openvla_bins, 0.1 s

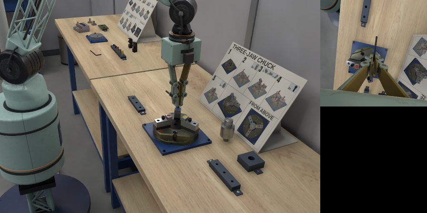R 67 -26 1246, -3 87 50, 87 -22 43, 5. Base. Camera 717, 3 -87 -50

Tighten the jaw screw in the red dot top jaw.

128 126 127 128 128 128 0 128 128 128
